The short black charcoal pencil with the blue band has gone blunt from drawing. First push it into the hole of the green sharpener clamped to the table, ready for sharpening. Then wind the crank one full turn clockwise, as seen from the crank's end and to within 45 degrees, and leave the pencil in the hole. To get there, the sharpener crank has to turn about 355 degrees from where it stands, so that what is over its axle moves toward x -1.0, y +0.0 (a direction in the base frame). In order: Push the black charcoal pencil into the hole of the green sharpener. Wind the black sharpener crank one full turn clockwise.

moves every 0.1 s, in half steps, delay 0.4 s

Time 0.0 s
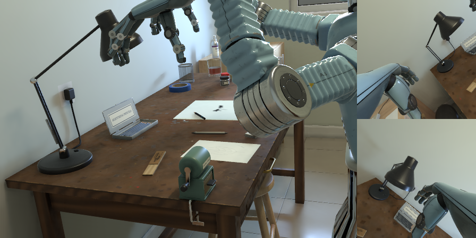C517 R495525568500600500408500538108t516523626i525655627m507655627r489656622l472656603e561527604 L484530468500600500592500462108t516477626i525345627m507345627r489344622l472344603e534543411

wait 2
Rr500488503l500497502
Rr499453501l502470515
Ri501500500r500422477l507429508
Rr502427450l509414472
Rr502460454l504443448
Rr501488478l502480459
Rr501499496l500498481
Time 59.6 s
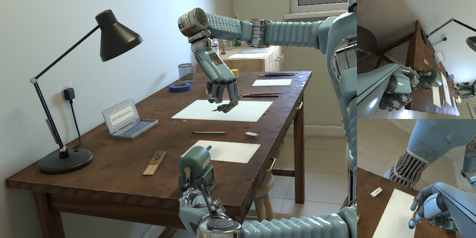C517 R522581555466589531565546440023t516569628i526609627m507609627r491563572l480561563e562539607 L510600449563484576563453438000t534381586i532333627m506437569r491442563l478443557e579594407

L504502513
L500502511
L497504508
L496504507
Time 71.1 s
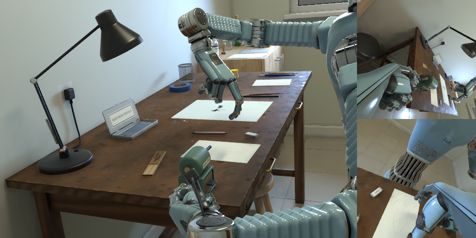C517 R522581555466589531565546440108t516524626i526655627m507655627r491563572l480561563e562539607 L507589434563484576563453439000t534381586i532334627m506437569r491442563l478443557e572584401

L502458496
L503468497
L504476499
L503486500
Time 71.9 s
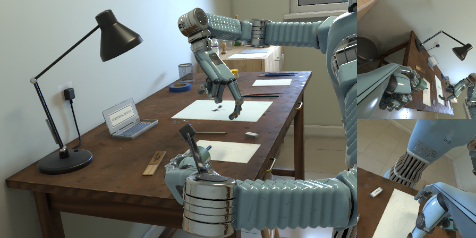C517 R522581555466589531565546440108t516524626i526655627m507655627r491563572l480561563e562539607 L507571431563484576563453439000t534381586i532334627m506437569r491442563l478443557e571576397

Lt497523527i497505501m499493526r499499517l501501505
Lt490559541i495508501m499456555r498476550l502497535
Lt486576532i495508500m500424551r496432560l498462560
Lt486562514i496505500m501420527r499406537l492412544
Lt491536500l492409509
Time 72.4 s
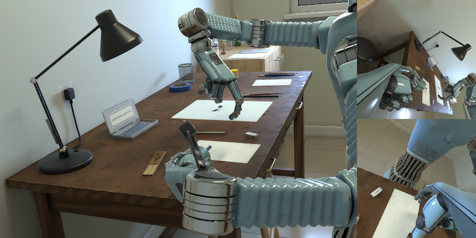C517 R522581555466589531565546440108t516524626i526655627m507655627r491563572l480561563e562539607 L507571431563484576563453438000t534385591i531335627m506438573r491442564l478443557e571576397

Lt495520497i499501500m501479497l498448488
Lt498512497m500492498r500490496l500483489
Lt499507498l500493494
Lr500498499
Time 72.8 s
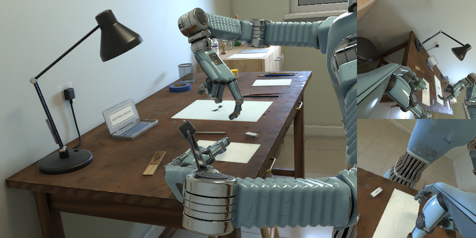C517 R522581555466589531565546440108t516524626i526655627m507655627r491563572l480561563e562539607 L507571431563484576563453438094t519462630i525344628m506358630r488363628l474380621e571576397

hold
Lt500500499
hold
hold
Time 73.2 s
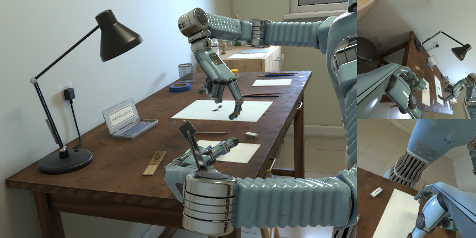C517 R522581555466589531565546440108t516524626i526655627m507655627r491563572l480561563e562539607 L507571431563484576563453438108t516477627i525345628m506345627r488344622l473348607e571576397

hold
Lt500502500
hold
hold
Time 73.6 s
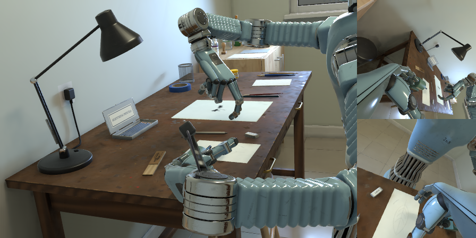C517 R522581555466589531565546440108t516524626i526655627m507655627r491563572l480561563e562539607 L507571431563484576563453438108t516475626i525345628m506345627r488344622l472347606e571576397

hold
hold
hold
hold
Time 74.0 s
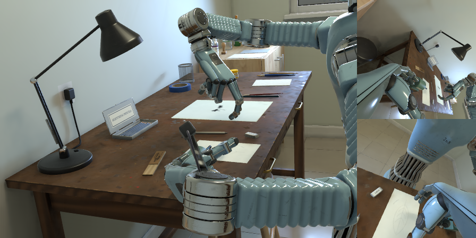C517 R522581555466589531565546440108t516524626i526655627m507655627r491563572l480561563e562539607 L507571431563484576563453438108t516477626i525345628m506345627r488344622l472347606e571576397

hold
hold
hold
hold
hold
hold
hold
hold
hold
hold
hold
hold
hold
hold
hold
hold
hold
hold
hold
hold
hold
hold
hold
hold
hold
hold
hold
hold
hold
hold
hold
hold
hold
hold
hold
hold
hold
hold
hold
hold
hold
hold
hold
hold
hold
hold
hold
hold
hold
hold
hold
hold
hold
Ll500498498
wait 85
done
